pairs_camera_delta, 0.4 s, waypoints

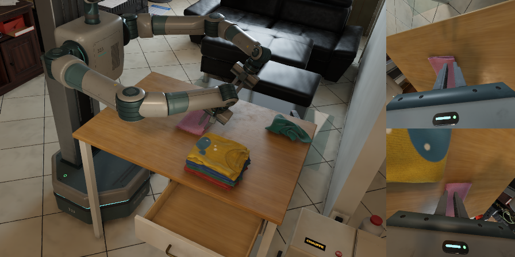R 46 -19 1478, -30 39 87, -80 -60 0, 18. L 165 -149 1660, -51 68 52, 76 64 -9, 18. Base. Camera 1728, 7 -78 -62

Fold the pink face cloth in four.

R: position x=-17 y=-13 z=-4 rotation rx=-0.6 ry=-9.9 rz=-27.6 grip=+4 | L: position x=-12 y=-26 z=+17 rotation rx=-20.3 ry=+19.2 rz=-0.2 grip=-4 | base forward=+0 left=+0 turn_left=+0.0
